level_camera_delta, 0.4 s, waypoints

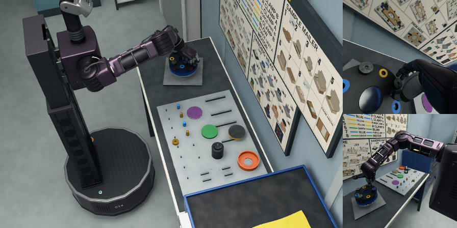R -3 1461 1486, 0 100 0, 96 0 -29, 34, tips 13 16 104, 20 63 106, 5 63 105, -8 34 56, -18 33 50. Base. Camera 1577, -5 78 62, 100 7 0

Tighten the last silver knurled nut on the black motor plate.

R500499500501418500501t500500500i500500500m500500500r500500500l500500500 B500500500
